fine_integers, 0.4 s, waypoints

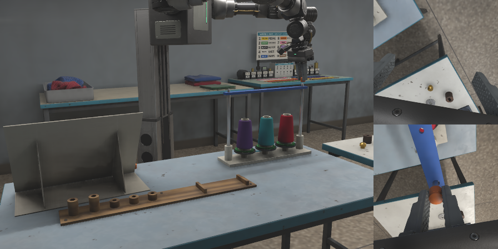R 582 23 334, 14 13 -98, -68 73 0, 18. L 573 263 323, 0 0 -100, 0 100 0, 110. Camera 649 -1589 485, -34 91 -22, 94 35 -2
58156,2303,33435,-10861,27531,1098,1848,57306,26344,32287,5,-31407,1,11000

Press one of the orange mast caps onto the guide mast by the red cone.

58031,2394,33183,-10868,27527,1106,0,57323,26311,32286,29,-31407,-4,11000
